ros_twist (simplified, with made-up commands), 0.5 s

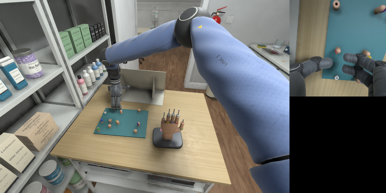R 832 156 954, -8 0 -100, -100 3 8, 22, tips 0 -23 159, 15 22 160, -15 21 161. Camera 145 -4 1567, 79 -2 -62, -3 -100 0

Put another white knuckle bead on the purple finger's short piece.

twist: {linear: {x: 0.045, y: 0.076, z: -0.023}, angular: {x: -0.01, y: 0.00, z: 0.00}}
gripper: {position: 0.022}
thumb: {thumb_x: 0.000, thumb_y: 0.000, thumb_z: 0.000}
index: {index_x: 0.000, index_y: 0.000, index_z: 0.000}
middle: {middle_x: 0.000, middle_y: 0.000, middle_z: 0.000}
